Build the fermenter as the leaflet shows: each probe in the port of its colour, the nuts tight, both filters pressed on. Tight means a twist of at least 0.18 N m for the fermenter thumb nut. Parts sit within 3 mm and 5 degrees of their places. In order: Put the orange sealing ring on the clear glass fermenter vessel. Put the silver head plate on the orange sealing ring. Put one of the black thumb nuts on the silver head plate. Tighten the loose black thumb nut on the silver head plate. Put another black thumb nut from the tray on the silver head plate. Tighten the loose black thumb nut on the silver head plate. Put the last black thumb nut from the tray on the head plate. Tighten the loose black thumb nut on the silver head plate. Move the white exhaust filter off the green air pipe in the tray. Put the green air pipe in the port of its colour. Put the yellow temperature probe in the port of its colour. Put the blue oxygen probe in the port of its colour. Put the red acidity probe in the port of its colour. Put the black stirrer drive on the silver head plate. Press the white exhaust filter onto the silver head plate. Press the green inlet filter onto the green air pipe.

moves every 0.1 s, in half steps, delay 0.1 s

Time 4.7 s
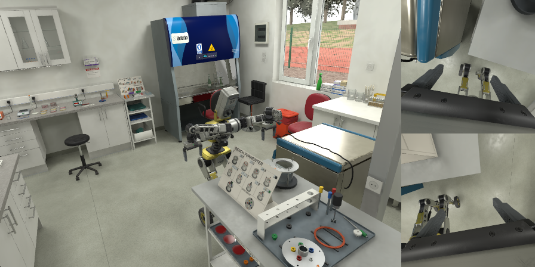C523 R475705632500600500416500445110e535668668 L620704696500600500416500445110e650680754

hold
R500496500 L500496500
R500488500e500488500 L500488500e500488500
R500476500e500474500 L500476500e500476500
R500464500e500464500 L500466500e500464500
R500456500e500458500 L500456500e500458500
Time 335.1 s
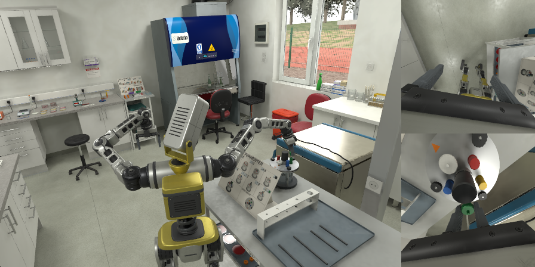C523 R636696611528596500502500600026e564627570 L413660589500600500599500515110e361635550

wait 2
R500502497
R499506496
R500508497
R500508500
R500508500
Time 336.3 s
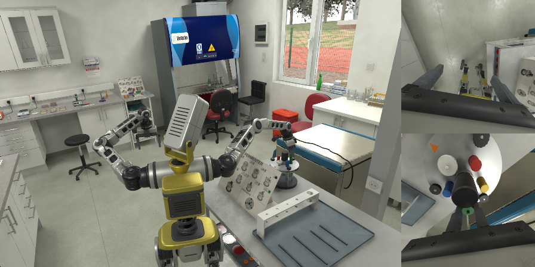C523 R636699610527596499502500600026e564627571 L413660589500600500599500515110e361635550

R500506500
R500508500
R500508500
R500508500
R500510500
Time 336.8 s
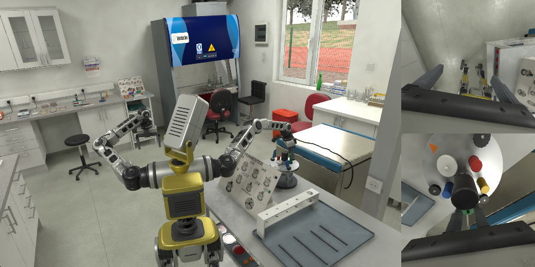C523 R636700610528596500502500600026e564628571 L413660589500600500599500515110e361635550

hold
hold
R501510502
hold
hold
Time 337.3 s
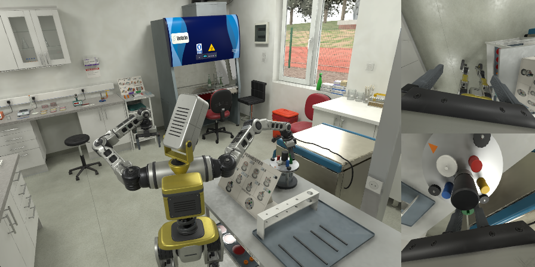C523 R636700610528596499502500600026e564629571 L413660589500600500599500515110e361635550

R500508500
R500504500
R500502500
R500498500
R500494500
R498492501
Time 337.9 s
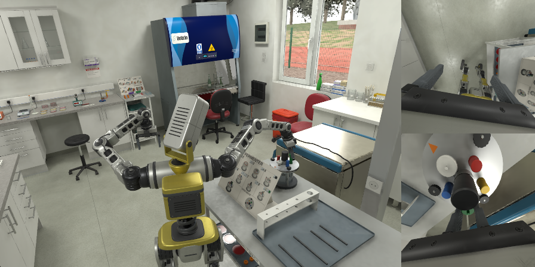C523 R636700610527596499502500600026e564628571 L413660589500600500599500515110e361635550

hold
hold
hold
R500504500
R500506500
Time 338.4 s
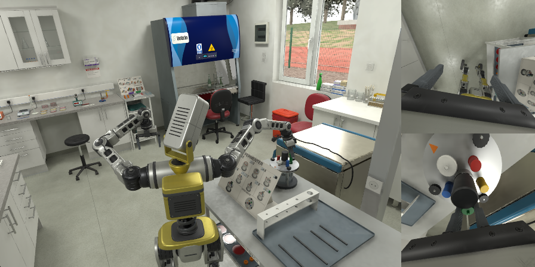C523 R636699610528596499502500600026e564628571 L413660589500600500599500515110e361635550

R500508500
R500508500
hold
hold
hold
R500506500501500502514
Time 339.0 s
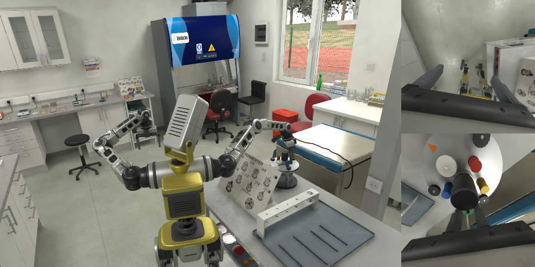C523 R636700610528596500502500600026e564628571 L413660589500600500599500515110e361635550

R500506500500500500511
hold
hold
hold
hold
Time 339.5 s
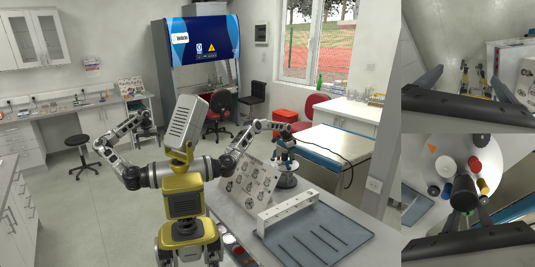C523 R636701610528596500502500600037e564628571 L413660589500600500599500515110e361635550

hold
R497470500
R492440496501500502505
R477424485
R463426471500500500509
R453430461
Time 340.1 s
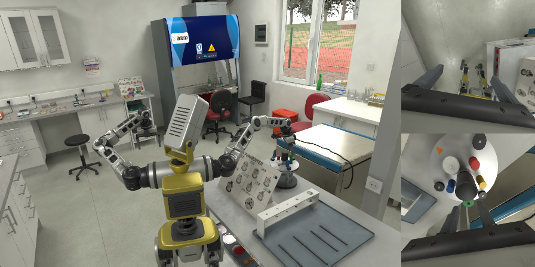C523 R633689608527596500502499600051e559617568 L413660589500600500599500515110e361635550

R446436454498500501509
R447442451
R447446451498500501507
R450452455
R457458463
